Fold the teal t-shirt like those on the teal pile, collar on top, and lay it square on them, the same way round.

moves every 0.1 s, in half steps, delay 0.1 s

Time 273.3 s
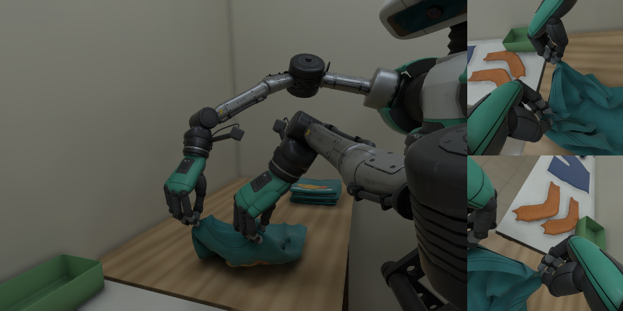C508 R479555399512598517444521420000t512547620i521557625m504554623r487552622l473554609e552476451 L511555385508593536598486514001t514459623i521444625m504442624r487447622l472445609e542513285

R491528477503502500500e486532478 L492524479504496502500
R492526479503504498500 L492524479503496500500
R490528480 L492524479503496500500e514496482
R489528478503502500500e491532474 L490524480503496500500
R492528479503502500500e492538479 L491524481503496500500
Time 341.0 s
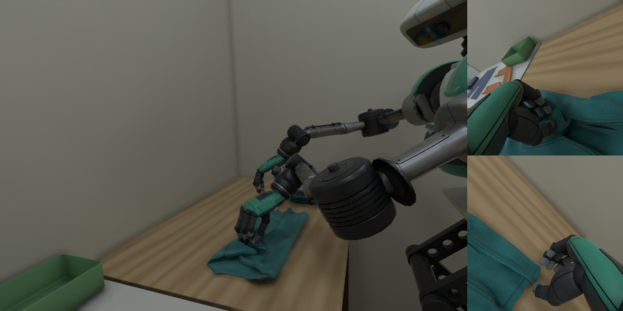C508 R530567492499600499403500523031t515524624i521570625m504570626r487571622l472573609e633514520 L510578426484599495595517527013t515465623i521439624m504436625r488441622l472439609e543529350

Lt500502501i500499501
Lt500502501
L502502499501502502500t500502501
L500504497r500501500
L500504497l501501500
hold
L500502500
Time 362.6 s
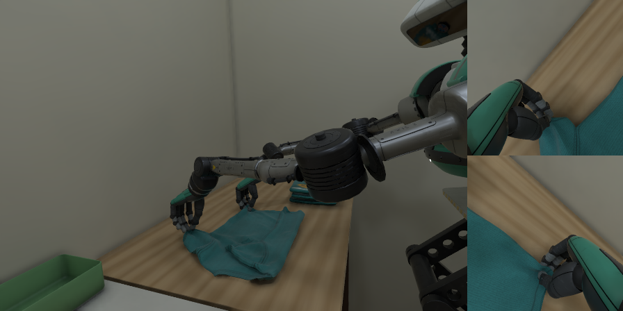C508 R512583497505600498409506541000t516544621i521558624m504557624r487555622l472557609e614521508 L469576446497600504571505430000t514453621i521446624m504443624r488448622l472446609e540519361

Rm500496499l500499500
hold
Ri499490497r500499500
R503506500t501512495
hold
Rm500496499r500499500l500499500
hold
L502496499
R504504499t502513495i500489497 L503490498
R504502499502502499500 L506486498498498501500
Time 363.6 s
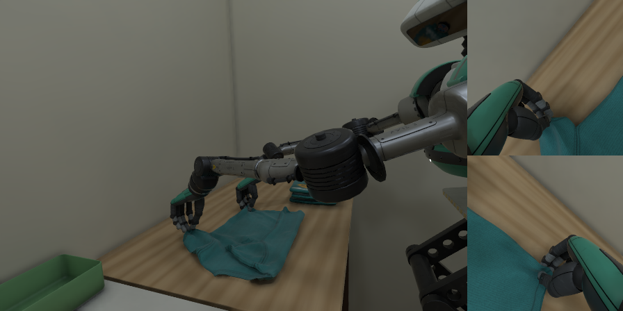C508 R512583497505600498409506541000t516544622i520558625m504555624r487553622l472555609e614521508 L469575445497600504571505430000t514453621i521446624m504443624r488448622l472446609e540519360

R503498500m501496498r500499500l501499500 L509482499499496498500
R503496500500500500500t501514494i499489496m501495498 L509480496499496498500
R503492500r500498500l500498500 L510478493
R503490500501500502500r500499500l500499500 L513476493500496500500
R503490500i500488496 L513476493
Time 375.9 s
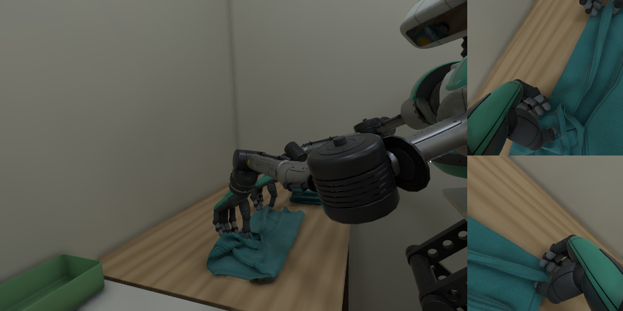C508 R525581492497600501408496538022t515528624i521566625m504566625r487566622l472568609e628522515 L502578432511598486561483423029t514475624i521431625m504431625r488431622l472429609e540519340

Rt500499500r500501500l500501500 Lt501500500i500501500m500501500r500502500l500501500
R502498499 Lt501496500i500502500r500505500l500505500
R503498498i500501500 L502500499500498500500t501488497i500506498m500503499
R506498498 Lt502480494i499510497m500505498r500504500l500505500
R506498498t500499500m500501500r500501500l500501500 Lt502481494i499510497m500505498r500503500
R506498498 Lt501488496m500504499l500502500
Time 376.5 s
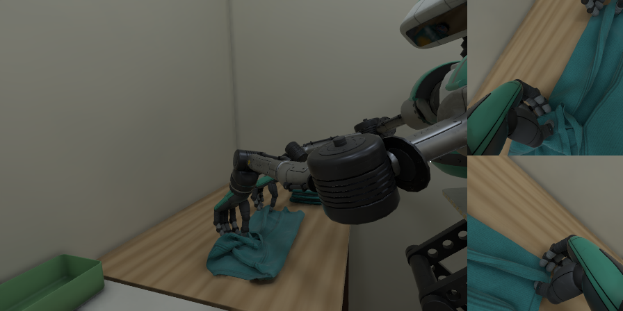C508 R526580491496600501407496538024t514527624i521567625m504566625r487567622l472569609e628522516 L503578432511598486562483423004t517457619i520440623m504436623r488437622l472435609e540519340

R508498497i500501500l500501500 L502500499t500495499i500504500m500503500r500502500l500502500
R509496496500500497500t501499500m500501500r500501500l500501500 Lt500496499m500503500r500502500l500503500
R511496495 Li500505499r500503500
R511498495t500499500i500501500l500501500 Lt501494498i500506498m500503500r500503500l500503500
R512500496t500499500m500501500r500501500l500501500 L502500499i500507498m500503500r500503500
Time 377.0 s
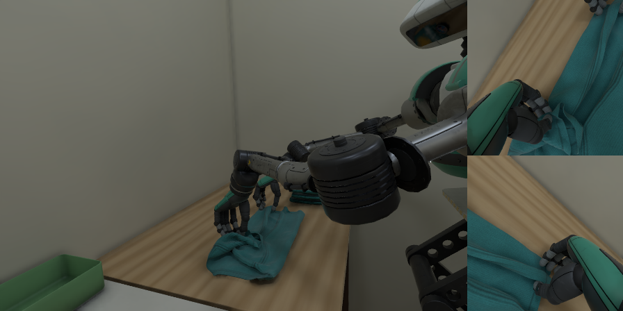C508 R528580490498600502407497538026t515526624i521568625m504568625r487568622l472570609e630522516 L503578432511598486562483423000t517456620i520441624m504440623r488440622l472438609e540519340

R513498493t500499500 Lt500493498l500502500
R514498492t500499500l500501500 Lr500502500l500502500
R515496494 Lt500492498i500508498m500503500
R515492494 Lt500492497r500502500l500502500
R514488495500496500500 Li500509497
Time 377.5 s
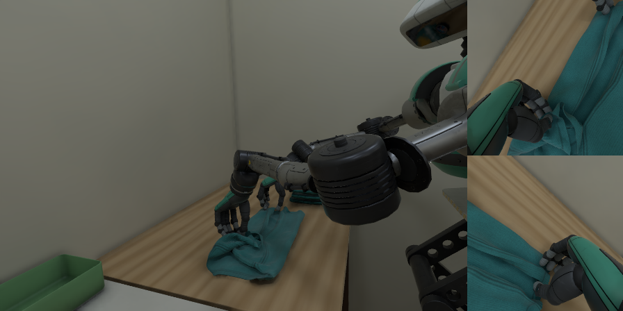C508 R532579488498600502407497538028t515525624i521568625m504568625r487569622l472571609e632522517 L503578432511598486562483423000t517455621i521441625m504442624r488443622l472441609e540519339

R511484495500492500500t500499500i500501500m500501500r500501500l500501500 Lt500490496i499510497m501504499r500502500l501502500
R508482497500492500500
R504482499500492500500
R502480503500490500500 L502494499i500511496m500504498r500502500l500502500
R501480504500488500500 L502488499
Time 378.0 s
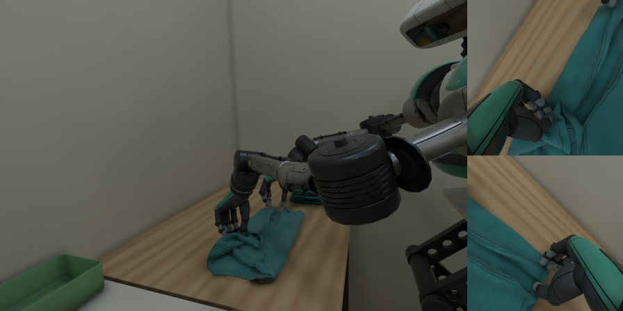C508 R534574488497600502405497530029t515524624i521569625m504569625r487570622l472572609e635519519 L503578432511598486562483423000t517455621i521441625m505443625r488445622l473443609e540519339

R498480504498486501500 L500482497
R498482504498486501500 L501478494
R496484505500488500500 L501472492501502502500t500489496
R496486505500490500500 L505468489501504502500
R498490504500494500500 L504476492
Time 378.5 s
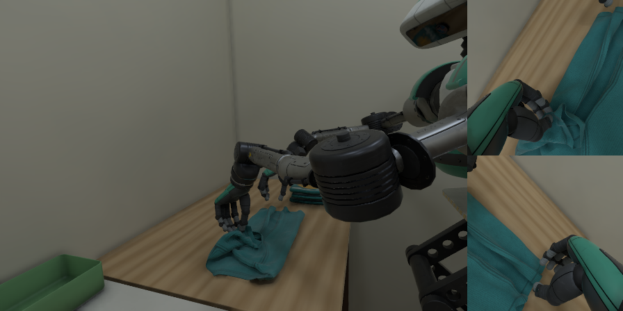C508 R533570489497600501402497519030t515524624i521569625m504569625r487570622l472572609e636517520 L503571430510599487561484422000t517455621i522441625m504443624r488447622l472445609e540517337

Lt500489495i499512496m500504499
R500498500 L500498500502500499500
L500500500
Lt500488495m500503499r500501500l500501500
hold
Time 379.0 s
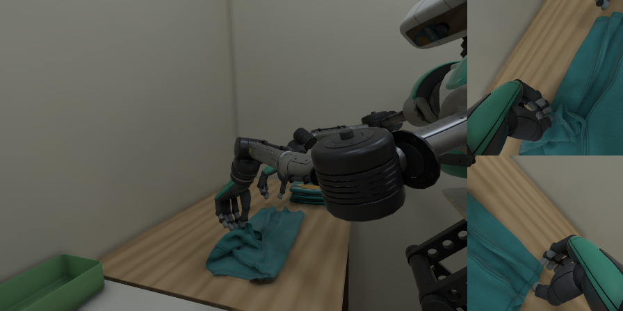C508 R533569489497600501402497518030t515524624i521569625m504569625r487570622l472572609e637517520 L504570430510599488560484422000t517455622i522441626m504446624r488448622l472446609e540517336

Li499512496
Lm500503499
Li499513496
Lt501487495r500501500l500501500
Lm501503499
Li499513495
Lt501486494m500504498r500501500l500501500
Lm500504498
Li498514495
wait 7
L501494494501502502500
L500490490
L501488487502504503500
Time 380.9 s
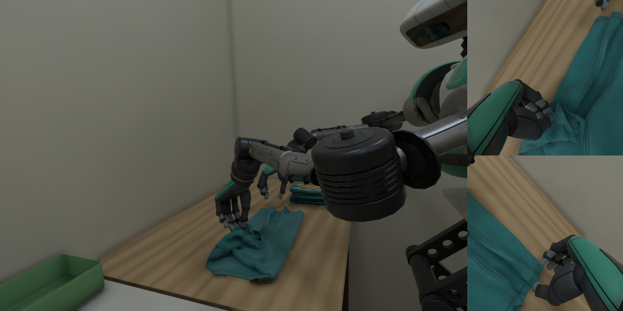C508 R533569489497600501402497518030t515524624i521569625m504569625r487570622l472572609e636517520 L504569429509599488560485421000t516455622i521441626m504447624r488449622l472447609e540517335

L502486486502504503500
L504486485504504502500
L505486484504506502500
L504486482501506502500
L506486481501506502500
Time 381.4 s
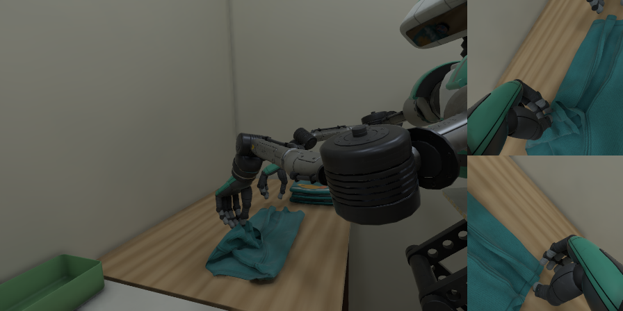C508 R533569489497600501402497518030t515524624i521569625m504569625r487570622l472572609e637517520 L504566425506599490557489418000t516455622i521441626m504447624r488449622l472447609e541515329

L508486480504506502500
L509488479505506504500
L509492479505508504500
L511496477504508502500
L514500478506510501500
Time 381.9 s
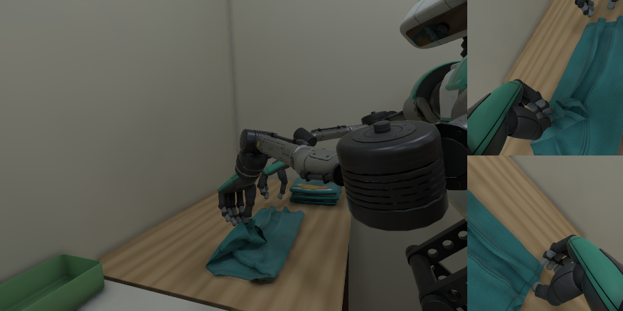C508 R533569489497600501402497518030t515524624i521569625m504569625r487570622l472572609e637517520 L506563420503600494552493415000t516455622i521441626m504447624r488449622l472447609e544514321

L515504477507512503500
L517508475507512503500
L518510477507512503500
L518514480507512503500
L516516481507512503500
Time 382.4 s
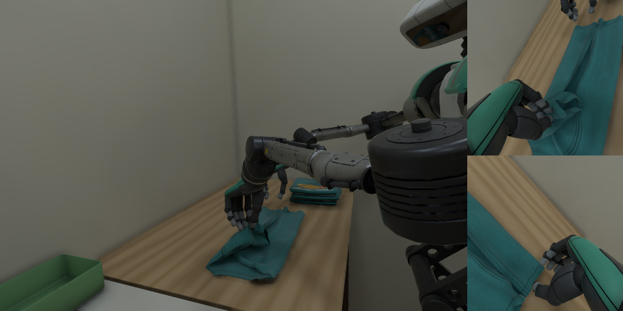C508 R533569489497600501402497518030t515524624i521569625m504569625r487570622l472572609e637517520 L510565414500600500542500409000t516455622i521441626m504447624r488449622l472447609e549514312

L514520485507512503500
L512520486505512504500
L512520489504510502500
L509520491506510501500
L508520494506508501500
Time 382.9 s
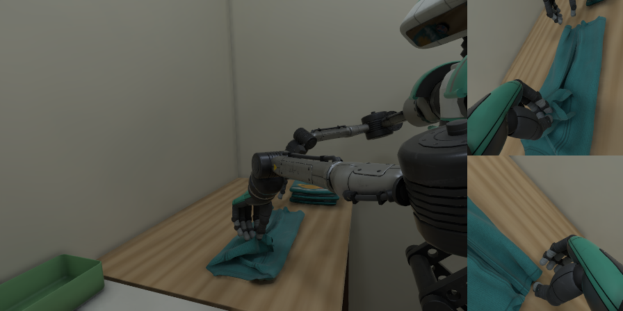C508 R533569489497600501402497518030t515524624i521569625m504569625r487570622l472572609e637517520 L514570410497600505532506405000t516455622i521441626m504447624r488449622l472447609e553514307

L506518495503508500500e505496494
L508518497503508500500
L506516498504506502500
L505516496503506500500
L503512498503506500500
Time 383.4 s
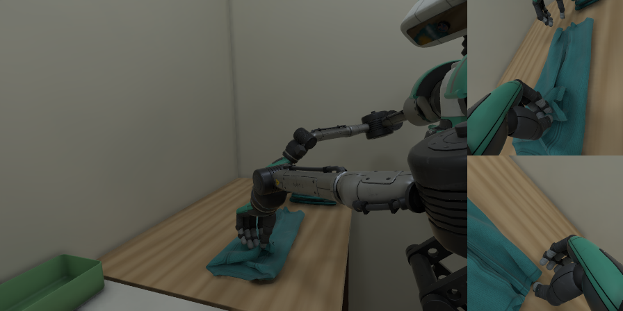C508 R533569489497600501402497518030t515524624i521569625m504569625r487570622l472572609e637516520 L515575410497600509525509404000t516455622i521441626m504447624r488449622l472447609e554515306

hold
hold
hold
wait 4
L500496503500498500500
L496490508499496498500
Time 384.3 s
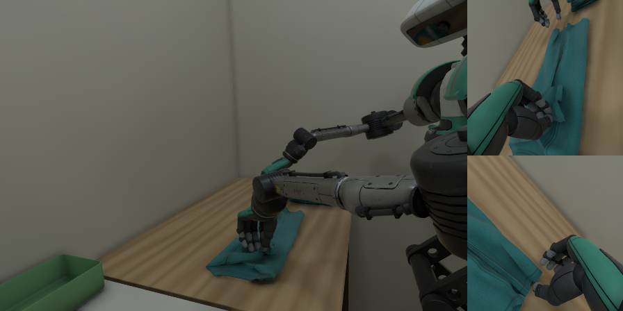C508 R533569489497600501402497518030t515524624i521569625m504569625r487570622l472572609e637516520 L516577409497599510524510403000t516455622i521441626m504447624r488449622l472447609e554515306

L494486512497496500500
L491484511497494500500
L492482513497492500500
L492482516497492500500
L490480517497492500500
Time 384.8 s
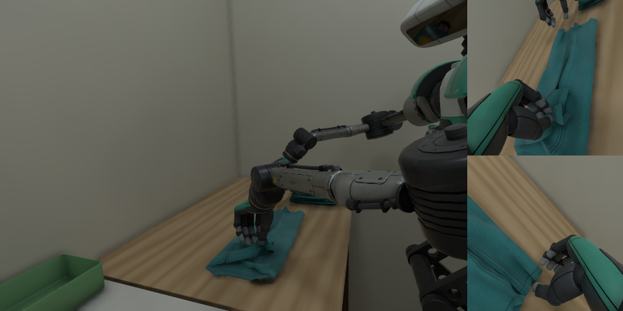C508 R533569489497600501402497518030t515524624i521569625m504569625r487570622l472572609e637516520 L514573413497600507529508405000t516455622i521441626m504447624r488449622l472447609e552515309

L487480517496490498500
L487480519496490498500
L486482518497490500500
L486482518497490500500
L486484518496488498500
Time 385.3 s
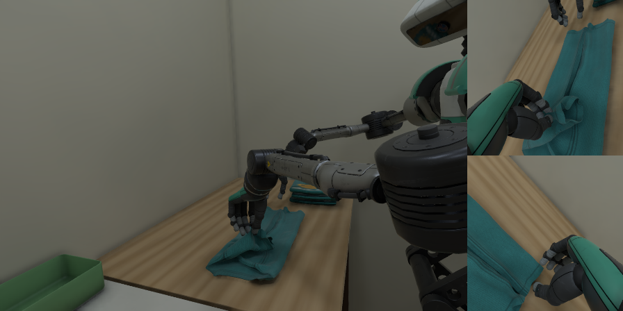C508 R533569489497600501402497518030t515524624i521569625m504569625r487570622l472572609e637516520 L510568417498600504538505407000t516455622i521441626m504447624r488449622l472447609e548515314

L484484519496490498500
L486486518497490500500
L486488515497490500500
L486490515497492500500
L488490511497494500500
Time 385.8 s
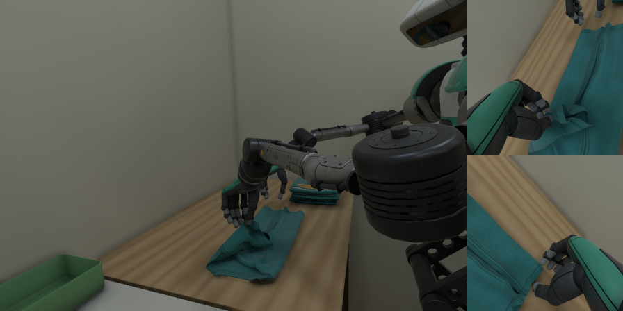C508 R533569489497600501402497518030t515524624i521569625m504569625r487570622l472572609e637516520 L506564422499600501546501411000t516455622i521441626m504447624r488449622l472447609e545515320

L491492509498494501500
hold
L498498501500500500500
hold
hold
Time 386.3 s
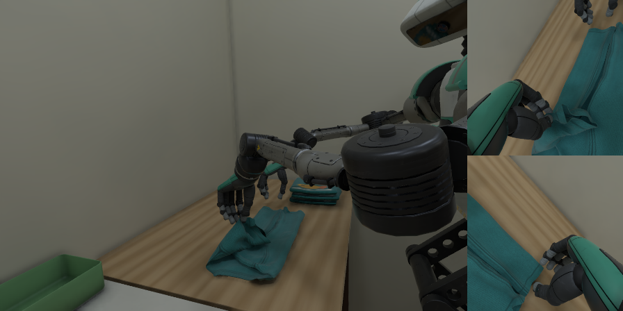C508 R533569489497600501402497518030t515524624i521569625m504569625r487570622l472572609e637516520 L504563423499600500549500413000t516455622i521441626m504447624r488449622l472447609e544515322

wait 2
L503502498500502500500
L508506494503504500500
L510510490503506500500
L511510487503506500500
L512510489503508500500
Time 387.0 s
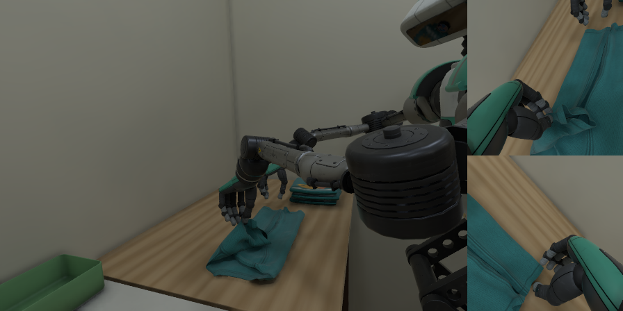C508 R533569489497600501402497518030t515524624i521569625m504569625r487570622l472572609e637516520 L506565422499600501546501411000t516455622i521441626m504447624r488449622l472447609e545516319

L512512489503510500500
L511514487503510500500
L513516488503510500500
L515516487504508502500
L515518487504508502500
